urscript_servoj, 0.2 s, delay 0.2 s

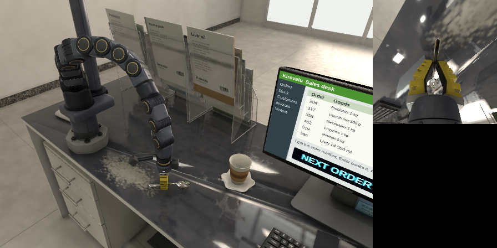R joints 29 19 -30 19 43 15 -49, 438 7 47, -2 -2 -100, -65 76 0, 3. Camera 907 -433 707, -54 63 -56, 76 65 0
servoj([0.5046, 0.3235, -0.5174, 0.3280, 0.7500, 0.2609, -0.8636])
rq_move(245)

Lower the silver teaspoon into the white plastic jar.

servoj([0.3815, 0.2841, -0.5088, 0.3118, 0.6423, 0.3845, -0.4488])
rq_move(250)
